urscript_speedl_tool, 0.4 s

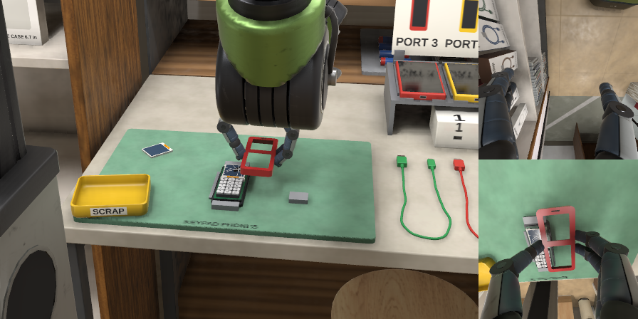R 27 513 982, 0 100 0, 99 0 -14, 41, tips 0 -28 144, 12 30 146, -12 30 146. L -709 485 1047, 0 100 0, -21 0 -98, 126, tips 0 75 145, 12 -74 147, -12 -74 147. Camera 570, 0 47 88, 100 1 0

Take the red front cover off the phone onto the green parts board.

speedl(in_tool([0.060, 0.087, 0.069, 0.00, 0.00, -0.01]), a=5) # right
rq_move(201) # right
set_thumb([0.000, 0.000, 0.000]) # right
set_index([0.000, 0.000, 0.000]) # right
set_middle([0.000, 0.000, 0.000]) # right
speedl(in_tool([0.000, 0.000, 0.000, 0.00, 0.00, 0.00]), a=5) # left
rq_move(0) # left
set_thumb([0.000, 0.000, 0.000]) # left
set_index([0.000, 0.000, 0.000]) # left
set_middle([0.000, 0.000, 0.000]) # left
